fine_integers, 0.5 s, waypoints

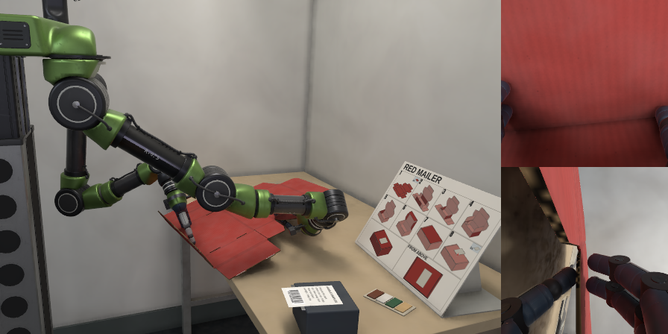R 657 -92 76, -38 92 -11, -28 0 96, 8, tips 0 -15 145, 12 12 147, -12 8 146. L 382 36 6, 31 0 -95, -7 -100 -2, 126, tips 0 75 145, 12 -74 147, -12 -74 147. Base. Camera 104 -1275 553, 34 91 -24, 94 -35 2
65692,-9209,7634,7251,-21628,-20336,764,0,-1495,14519,1151,1157,14676,-1152,802,14650,38246,3557,552,-30874,1142,-4980,12610,0,7511,14547,1152,-7400,14670,-1151,-7398,14661,0,0,0

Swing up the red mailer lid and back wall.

65731,-9144,7593,7225,-21665,-20365,0,0,208,13838,1152,-330,14156,-1152,-731,14063,38288,3540,404,-30901,1152,-4976,12546,0,7429,14583,1151,-7234,14729,-1152,-7254,14724,22,-6,0
